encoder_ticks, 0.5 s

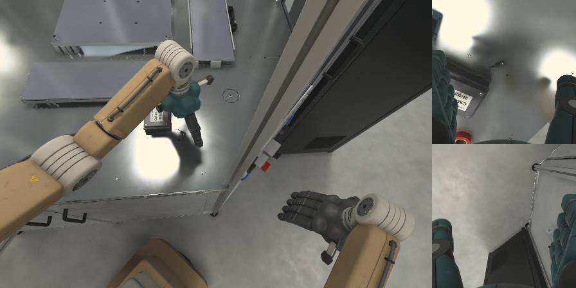R joints 50 13 52 14 -101 -84, 662 -242 67, 0 0 -100, 0 100 0, 156, tips 0 -96 181, 43 93 184, 14 93 184, -14 93 184, -43 93 184. L joints 48 20 60 21 -108 80, 648 305 108, 0 -1 -100, -25 -97 1, 156, tips 0 97 180, 43 -93 183, 14 -93 183, -14 -93 183, -43 -93 183. Torso joints 655. Camera 399 15 745, 36 21 -91, 64 -77 8
2622,2191,2643,2212,900,1098,156,0,-96,181,43,93,184,14,93,184,-14,93,184,-43,93,184,2595,2277,2736,2284,823,2954,156,0,97,180,43,-93,183,14,-93,183,-14,-93,183,-43,-93,183,655

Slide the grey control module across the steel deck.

2622,2190,2641,2211,900,1098,156,0,-96,181,43,93,184,14,93,184,-14,93,184,-43,93,184,2587,2384,2672,2353,860,2612,156,0,97,180,43,-93,183,14,-93,183,-14,-93,183,-43,-93,183,655
